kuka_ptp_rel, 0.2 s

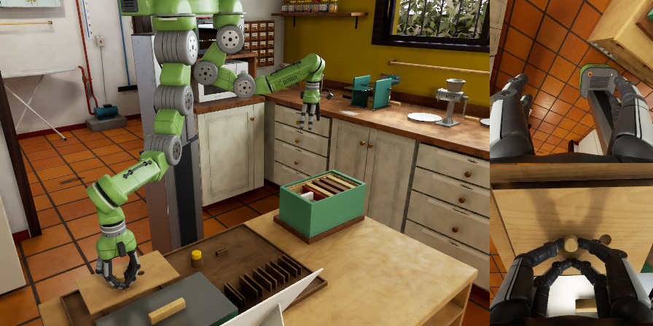R joints 80 18 11 68 40 -119 -100, 165 -661 74, 0 0 -100, 49 87 0, 16, tips 19 -16 145, 18 16 146, -18 5 146, -18 -5 146. L joints 27 -39 95 56 59 -147 123, 395 353 256, 0 0 -100, 0 -100 0, 126, tips 18 74 147, 18 -74 147, -18 -74 147, -18 74 147. Torso joints 834. Base. Camera 787 -1255 725, -38 85 -38, 92 40 -1

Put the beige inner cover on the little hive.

R: PTP_REL {A1 -0.74, A2 -2.04, A3 1.64, A4 2.15, A5 1.50, A6 -2.64, A7 2.25}
R: GRIP(0.5)
L: PTP_REL {A1 0.03, A2 0.06, A3 -0.04, A4 -0.03, A5 0.00, A6 0.01, A7 -0.04}
